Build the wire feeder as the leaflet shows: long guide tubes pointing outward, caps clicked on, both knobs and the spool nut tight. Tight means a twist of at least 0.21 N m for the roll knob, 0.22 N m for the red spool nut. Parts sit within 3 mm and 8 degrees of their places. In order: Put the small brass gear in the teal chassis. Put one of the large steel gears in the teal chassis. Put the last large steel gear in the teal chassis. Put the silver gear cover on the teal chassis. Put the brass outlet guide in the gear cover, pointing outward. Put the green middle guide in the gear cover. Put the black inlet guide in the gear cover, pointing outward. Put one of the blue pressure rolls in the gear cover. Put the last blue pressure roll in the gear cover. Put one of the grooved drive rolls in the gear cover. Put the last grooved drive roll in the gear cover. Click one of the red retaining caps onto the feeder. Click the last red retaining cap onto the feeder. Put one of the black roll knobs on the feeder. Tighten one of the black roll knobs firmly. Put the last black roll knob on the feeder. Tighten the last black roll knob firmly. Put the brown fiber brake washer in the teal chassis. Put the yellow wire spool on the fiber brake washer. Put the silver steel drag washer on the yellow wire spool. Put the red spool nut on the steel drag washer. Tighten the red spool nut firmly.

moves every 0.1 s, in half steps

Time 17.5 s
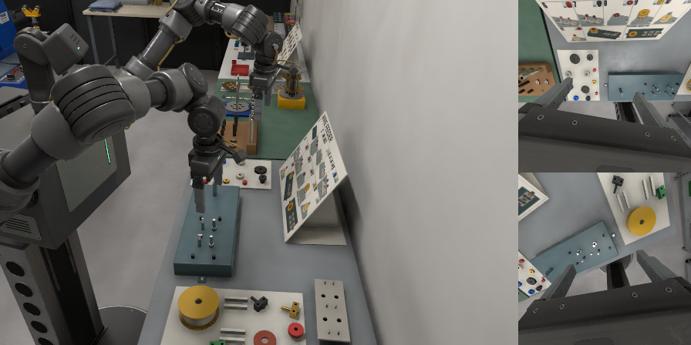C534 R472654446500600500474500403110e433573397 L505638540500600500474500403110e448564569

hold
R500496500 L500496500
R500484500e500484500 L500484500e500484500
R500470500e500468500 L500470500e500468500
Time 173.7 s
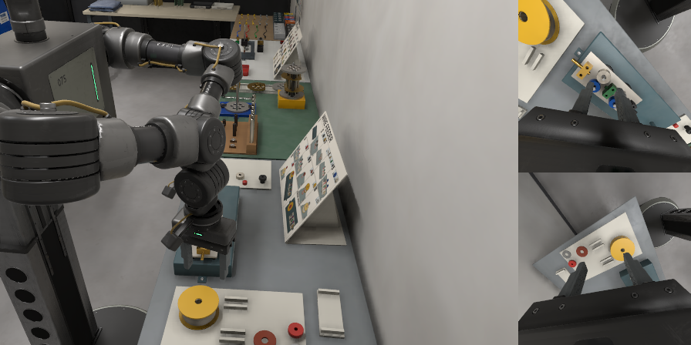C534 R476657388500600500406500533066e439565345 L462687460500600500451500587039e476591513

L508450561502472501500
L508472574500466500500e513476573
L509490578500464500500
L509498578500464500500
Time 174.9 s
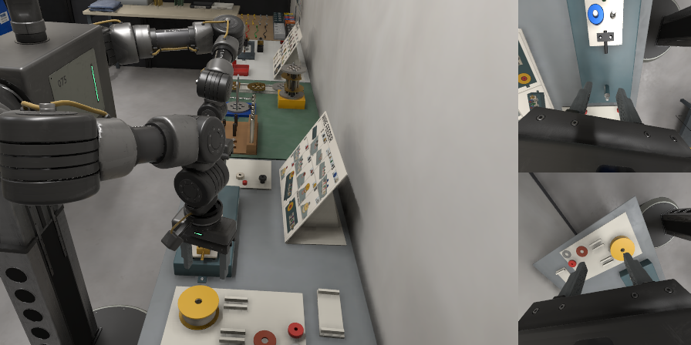C534 R476656389500600500405500533066e439565345 L469679509500600500403500526044e476586562

L510504574500464500500
L513506573500464500500
L516508570500466500500e472500564
L518514569500464500500
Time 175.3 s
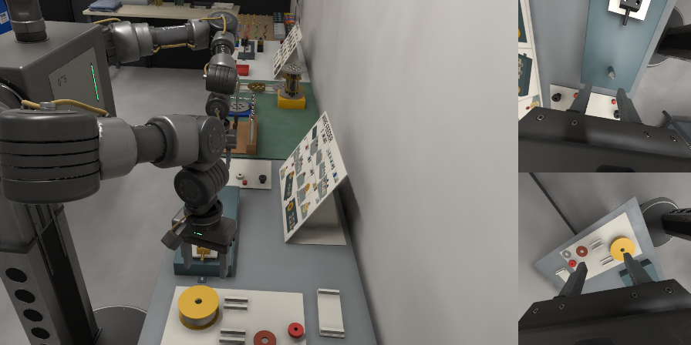C534 R476656389500600500406500533066e439565345 L472681525500600500400500500044e470586578

L522516565500464500500
L522520565502464501500
L524520564500464500500
L525522560500464500500
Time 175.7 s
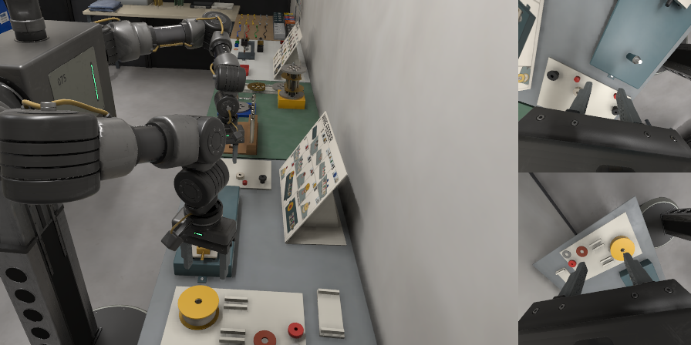C534 R476657388500600500406500533066e440565345 L476685537499600500403499476044e463589590

L527524563501464498500
L525524562501466498500
L523522562500464500500e476506530
L525524560500464500500
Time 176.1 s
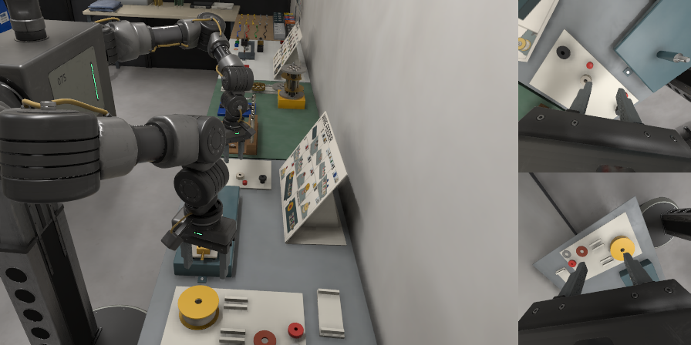C534 R476656389500600500406500533066e440565345 L482690552499600500414499448044e457592598

L525530560500466500500
L522544557500468500500
L519554548501472498500
L511560533503482499500
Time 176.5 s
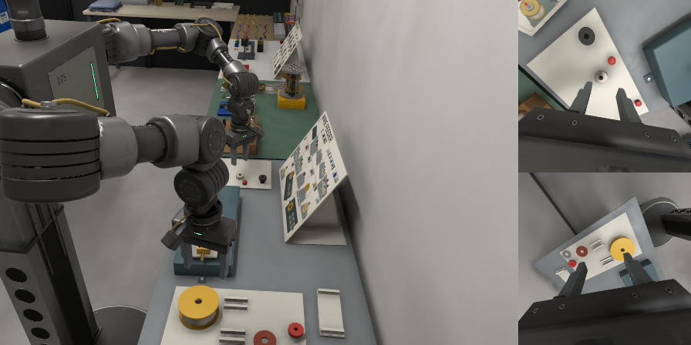C534 R476656389500600500406500533066e440564345 L487700563500600500428500431044e454597602

L506556514501492498500
L503548503
L500540500500500500500
L500532500
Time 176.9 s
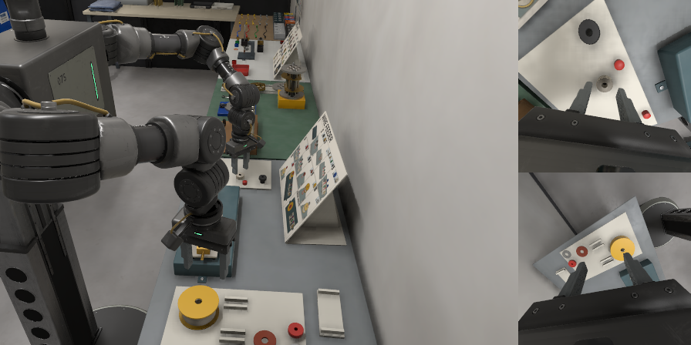C534 R476657388500600500406500533066e440564345 L487710564499600500429499429044e454603600

L500526500
L500520500
L500518500
L500514500e506502494
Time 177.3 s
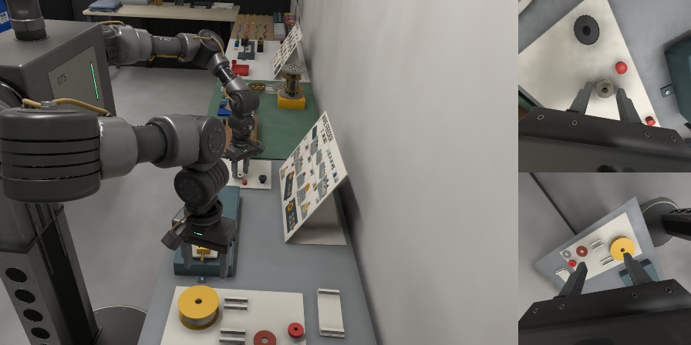C534 R476656389500600500406500533066e440564345 L487715564500600500429500429044e455607599

L500510500
hold
hold
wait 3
L500500500500500500496
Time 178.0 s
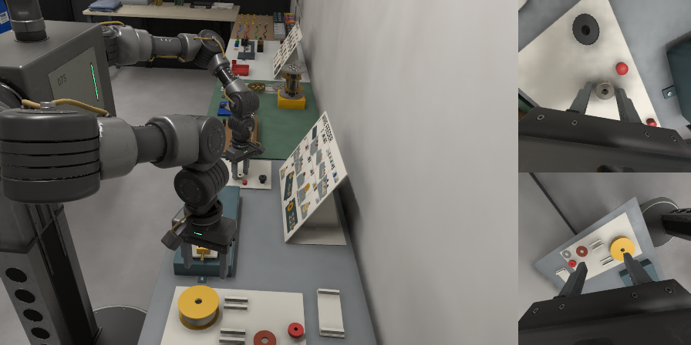C534 R476656389500600500405500533066e439565345 L487716564500600500429500429044e455606598

hold
L500500500500500500496
L500500500500500500496
hold
L498500499500500500496
hold
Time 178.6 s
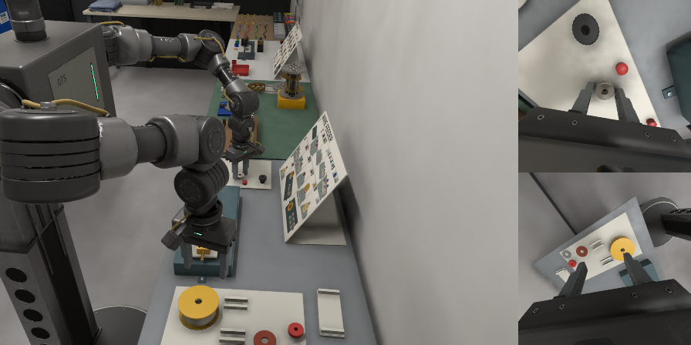C534 R476657389500600500406500533066e439565345 L487716564500600500429500429040e455607598

hold
L500500500500500500496
hold
L500498500500500500496
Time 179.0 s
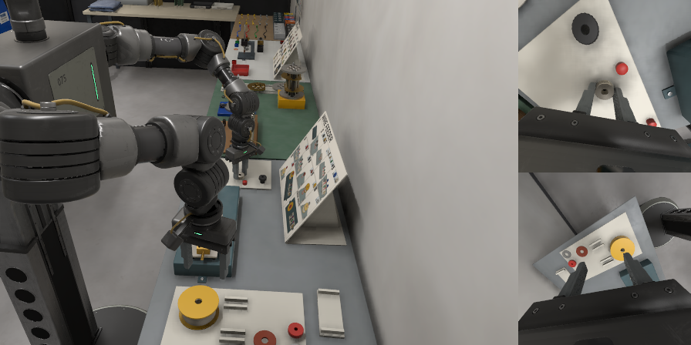C534 R476657389500600500406500533066e439565345 L487716564500600500429500429032e455607598

L500498500500500500496
hold
L500500500500500500496
L500500500500500500505
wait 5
L501488498
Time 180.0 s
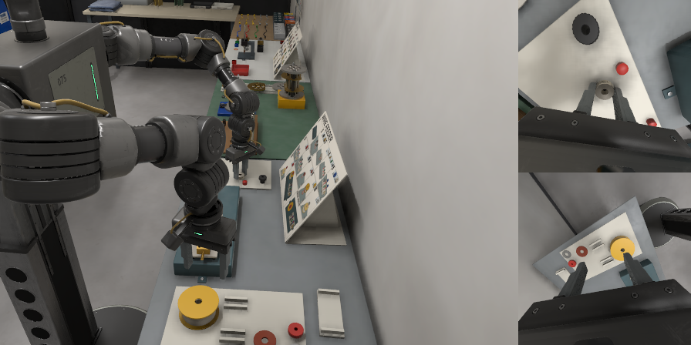C534 R476657389500600500406500533066e439565345 L487716564499600500429500429031e455607598

L500478500
L500466500
L498456499
L499440497
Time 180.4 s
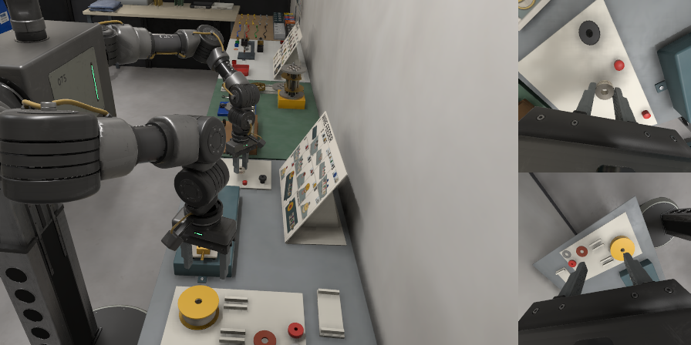C534 R476657389500600500406500533066e439565345 L487708564500600500429500429031e455603600

L495428494500498500500
L490420478
L481422459500496500500
L473438437501494503500e521466479
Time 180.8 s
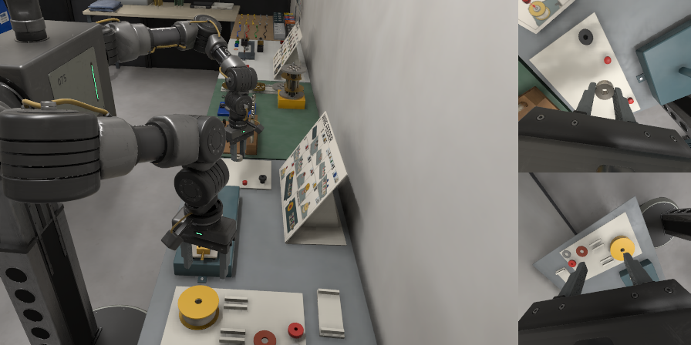C534 R475656389500600500405500533066e440565345 L485692558501600500431500428031e453595602

L466456422501492503500
L462468413500492500500
L461472410500490500500
L462472413499490502500e543486444
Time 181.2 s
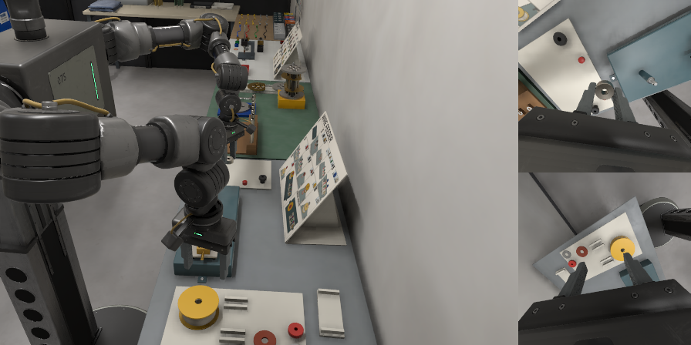C534 R476657388500600500406500533066e440564345 L477684540500600500436501423031e460591594

L461474410499492502500e547470431
L464476407500492500500e550466415
L469480404500492500500
L475488404499492502500
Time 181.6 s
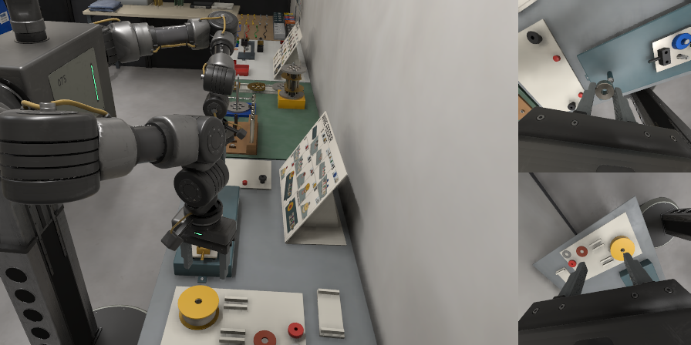C534 R475657388500600500406500533066e439565345 L469680520500600500441500419031e470586577

L480494402499492502500e538496399
L485498401500492500500
L485500401498490499500
L484500403498492499500
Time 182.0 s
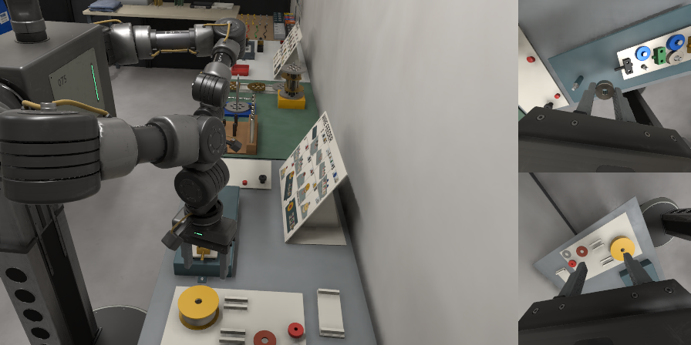C534 R476657388500600500405500533066e439565345 L466680499500600500446500416031e477586555

L485500405498492499500
L487502414500494500500
L490508426500494500500e504506421
L491518441500494500500
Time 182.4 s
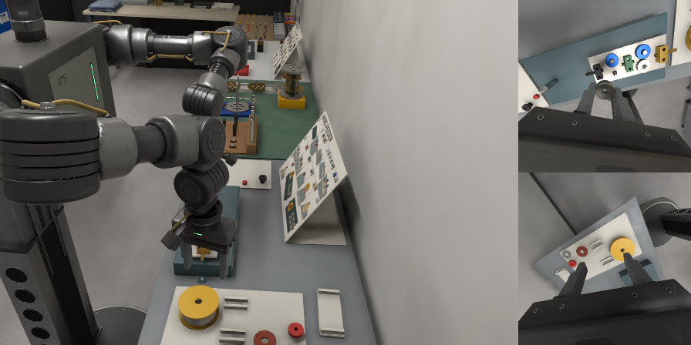C534 R476656388500600500405500533066e440565345 L463681481500600500451500413031e479588536

L493528456
L495534475
L499534489498500499500
L499530497
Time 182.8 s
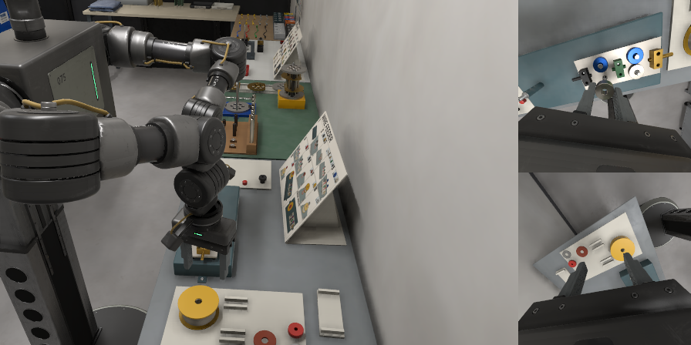C534 R476657388500600500405500533066e440564345 L462688476500600500451500413031e479594529

L497526501
L500520500
L500516500
L500512500
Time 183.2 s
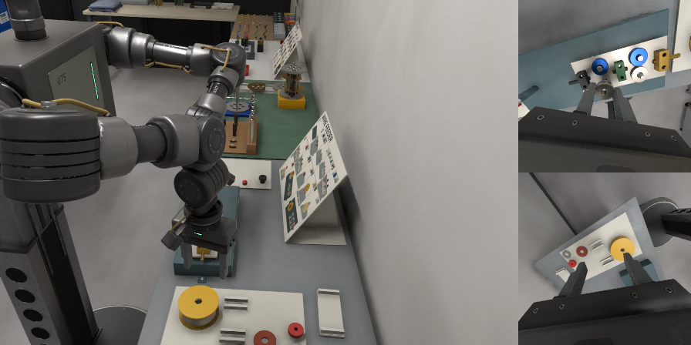C534 R476657388500600500405500533066e440564345 L462693476500600500451500413031e478598529

L500510500
hold
hold
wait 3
L499502502
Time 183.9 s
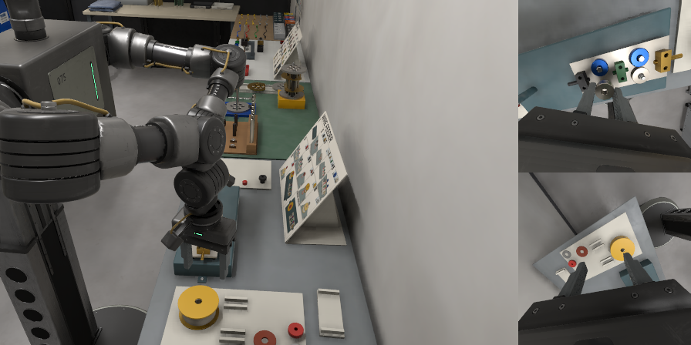C534 R476657388500600500406500533066e440564345 L462694476500600500451500413031e478599529

L497506501500502500500
L497508501
L498508499500502500500
L498512499
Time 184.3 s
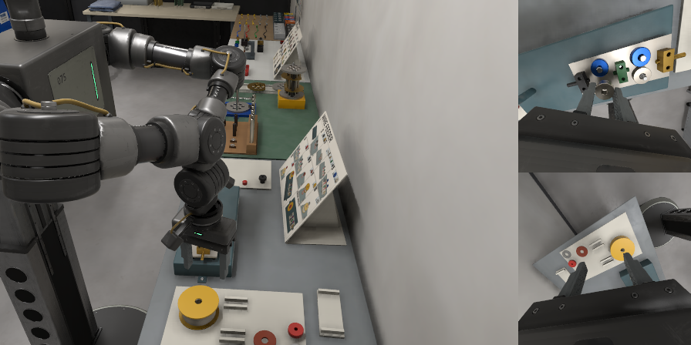C534 R476657388500600500405500533066e440564345 L462695477500600500450500413031e478600529

L497516501
L499518502
L500516500
L500514500e499504496
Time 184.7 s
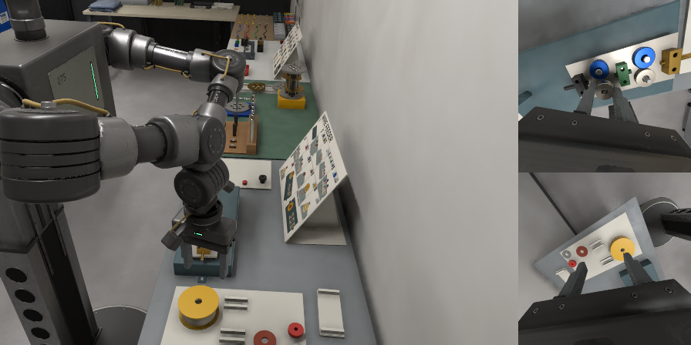C534 R476657388500600500405500533066e440564345 L462699477500600500450500413031e478603529

L500512500
L500510500
L500506500
hold
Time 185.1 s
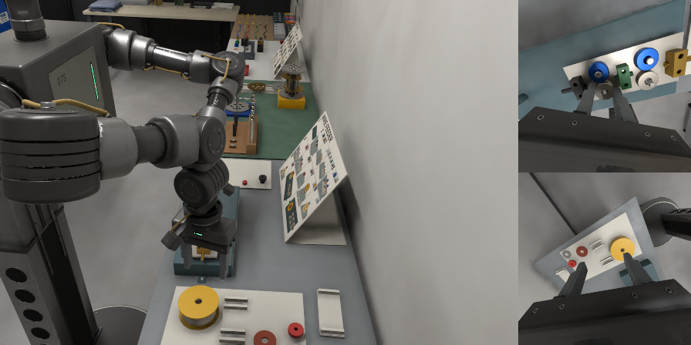C534 R476657388500600500405500533066e440565345 L462701476500600500450500413031e478604528

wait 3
L500500500
hold
hold
L500500500500500500514
L500500500500500500504
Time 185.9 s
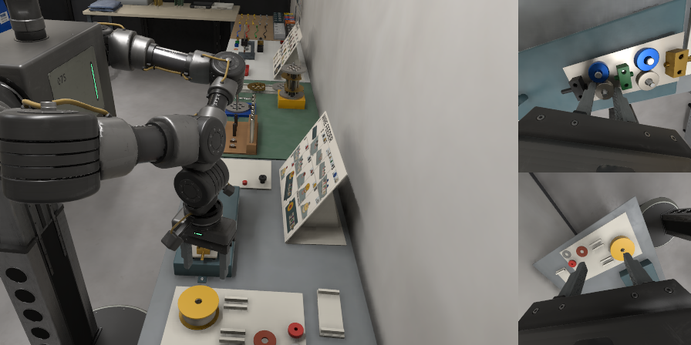C534 R476657388500600500406500533066e440565345 L462701477500600500450500413031e478604528

hold
L499500502500500500496
hold
hold
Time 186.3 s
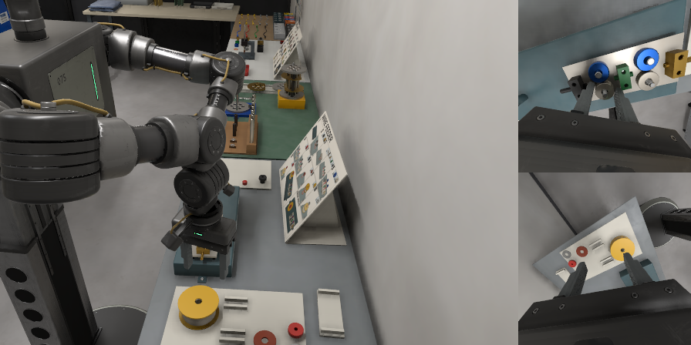C534 R476657388500600500406500533066e440565345 L462701477500600500450500413038e478604528

L500500500500500500497
hold
hold
hold
hold
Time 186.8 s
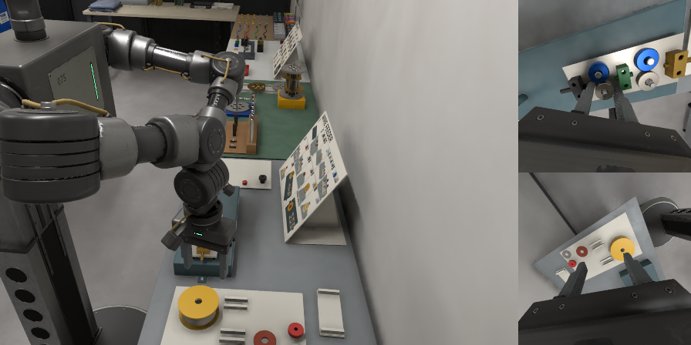C534 R476657388500600500405500533066e440565345 L462701477500600500450500413035e478604528

hold
L498488499
L498476499
L500464500
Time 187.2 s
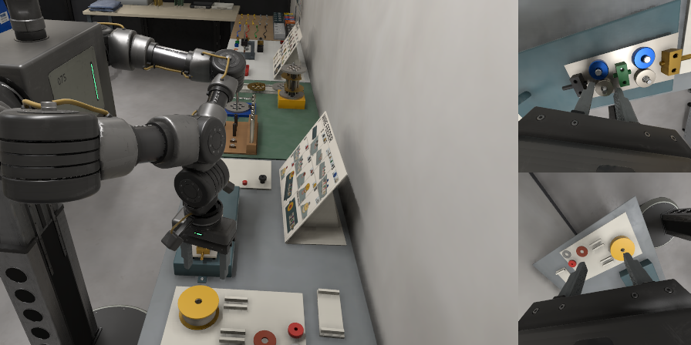C534 R476657388500600500405500533066e440565345 L462698477500600500450500413035e478602528

L499454502
L500438506500502500500
L503426518500504500500
L507434546500512500500e503438549
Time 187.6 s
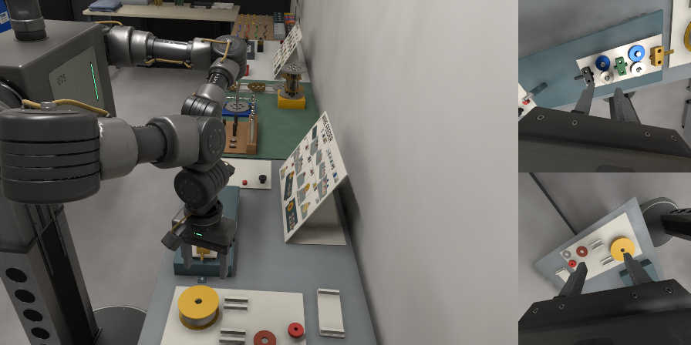C534 R476657388500600500405500533066e440565345 L463684479500600500448500414035e479593531

L512452577500520500500
L516474597500526500500
L518492604502528501500
L517500606502528501500
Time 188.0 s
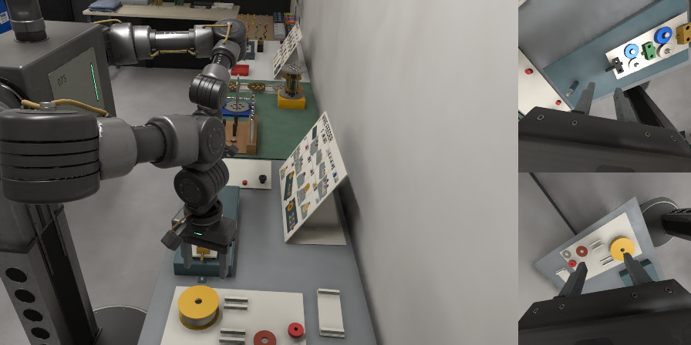C534 R476656389500600500405500533066e439565345 L466680499500600500433500426035e478586550

L518500602500528500503
L521504601500528500500e470494604
L523508599502528501500
L533516596500528500500
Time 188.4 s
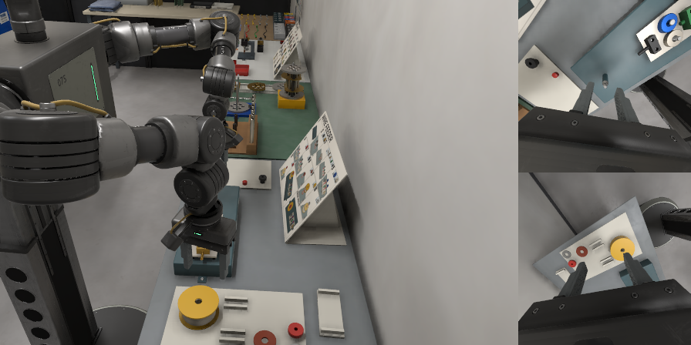C534 R475657388500600500406500533066e439565345 L470680518500600500420500439038e472585573

L543524591500528500496
L549532584500526500500
L553536579500526500500e472512550
L555538578502526501500
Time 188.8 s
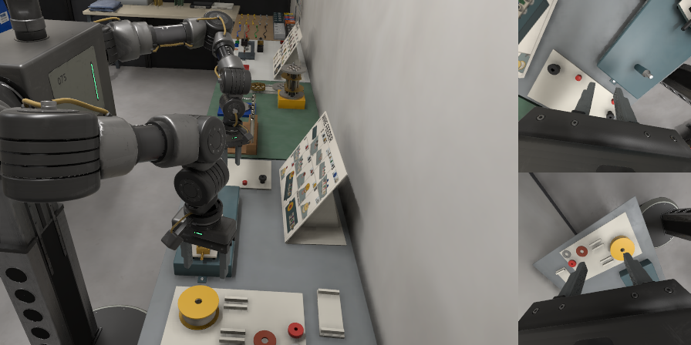C534 R476656389500600500406500533066e440564345 L482688539499600499409499459034e465588588

L554542575501526498500
L547554565501522498500
L537564556501518498500
L523566534501510498500
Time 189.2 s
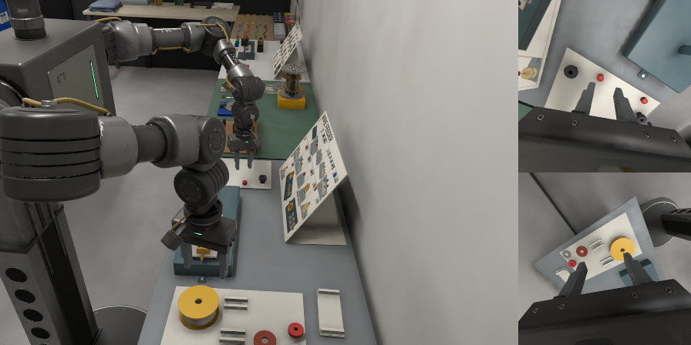C534 R476656389500600500405500533066e440564345 L491700552499600500404499473034e462594592

L512564516501504498500
L503554503501502498500
L501546498e506524487
L499534497
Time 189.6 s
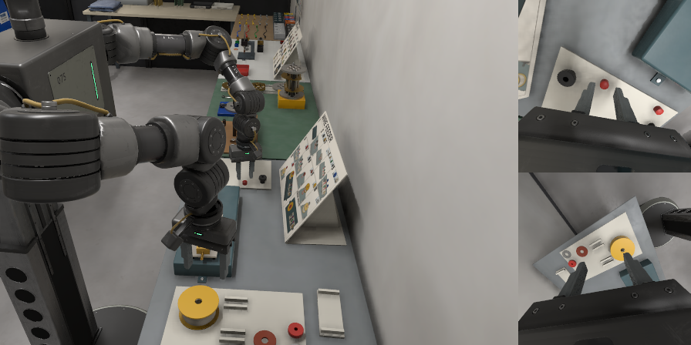C534 R475657388500600500405500533066e440564345 L492711553500600500403500474034e462601590

L501528498
L500522500
L500518500
L500514500
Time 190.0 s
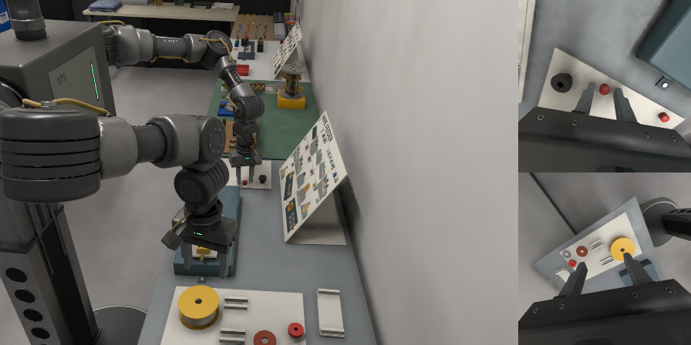C534 R476656389500600500406500533066e440564345 L492716553500600500403500474034e463604588

L501512498
hold
hold
L499500502
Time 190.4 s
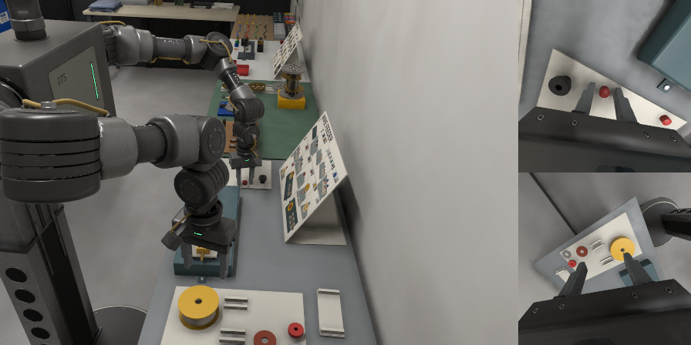C534 R476657388500600500406500533066e440564345 L492717553500600500404500474034e463606588

hold
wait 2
L500500500500500500466
hold
hold
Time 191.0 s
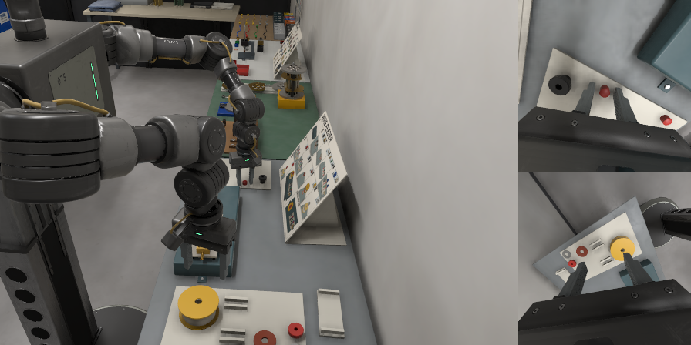C534 R476657388500600500405500533066e440564345 L492717553500600500404500474027e463606588

hold
hold
hold
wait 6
L498488499
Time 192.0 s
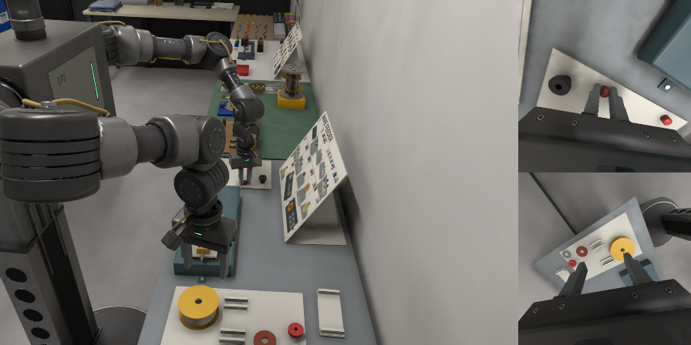C534 R476657389500600500405500533066e440564345 L492717553500600500404500474017e463606588

L498476499
L500466500
L500458500
L500440500
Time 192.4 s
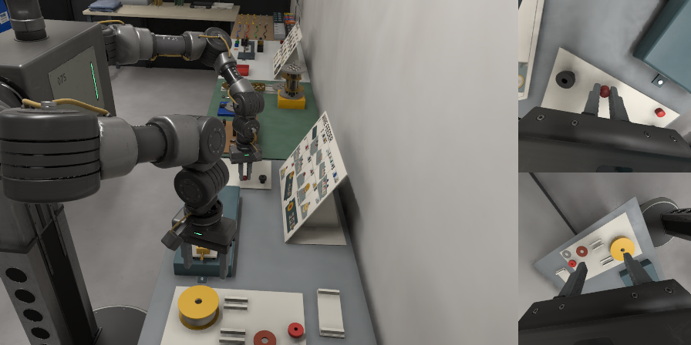C534 R476657389500600500406500533066e440564345 L492710553500600500404500474017e462601590

L497426495e495450515
L487418481
L473420466
L459432450
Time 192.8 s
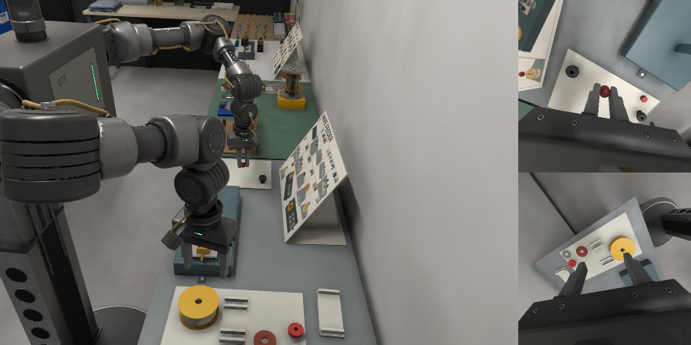C534 R476656389500600500405500533066e439565345 L489694550501600500404501474017e461591593

Re500498500 L447448435e515468478
L442460425
L442466423
L446470416
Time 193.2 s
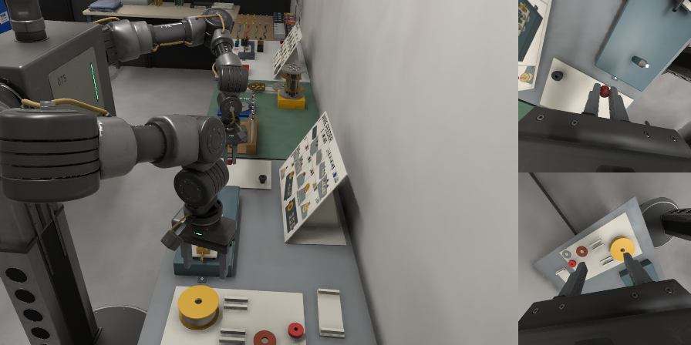C534 R475657388500600500406500533066e439565345 L477684535501600500404501474017e465586587

L454476412
L468482408e541488416
L482488404
L492494399
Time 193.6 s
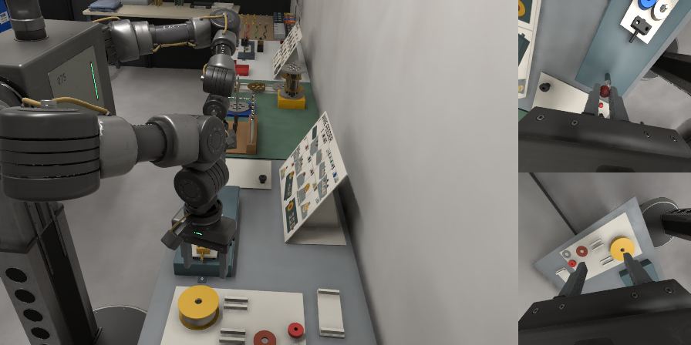C534 R475656389500600500405500533066e440564345 L470680516500600500404500474017e473584569

L497500401
L502500400e523500400
L502500400
L502498400
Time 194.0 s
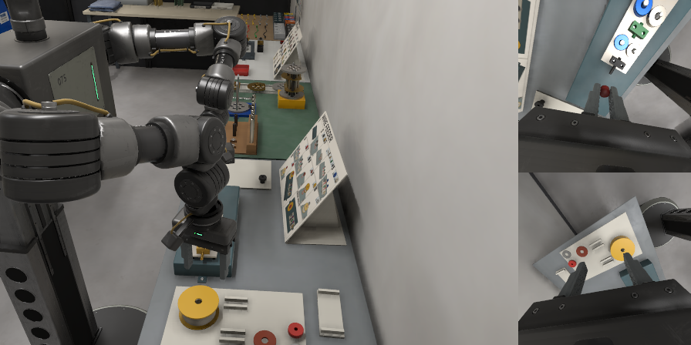C534 R476657388500600500405500533066e440565345 L470680497500600500404500474017e478584548

L503498396
L502498398
L503500403e494500406
L501506410
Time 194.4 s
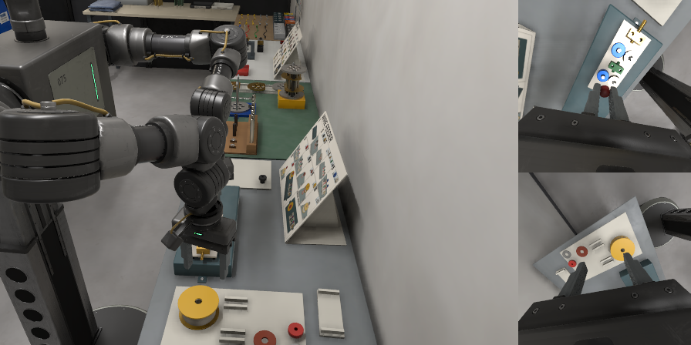C534 R476657388500600500406500533066e439565345 L470680472500600500404500474017e478585527

L500512425
L501524444
L500538460
L500542479
